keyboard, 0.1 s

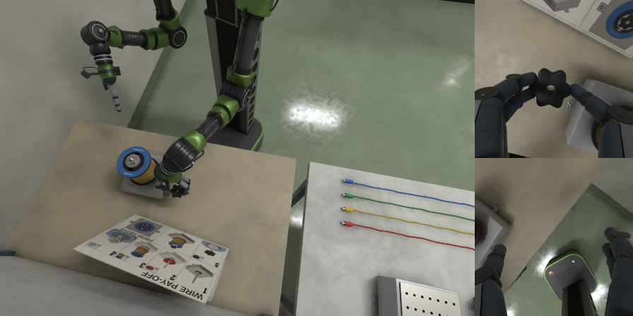R -533 770 613, -23 94 -26, -52 11 85, 126, tips 0 -75 146, 12 74 147, -12 74 147. L -244 837 225, 0 97 -24, -100 0 -2, 42, tips 0 29 145, 12 -30 146, -12 -31 147. Base. Camera 1836, -1 92 39, 100 1 0

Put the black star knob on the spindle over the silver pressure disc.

L> a15 r20 w10 e1 x15
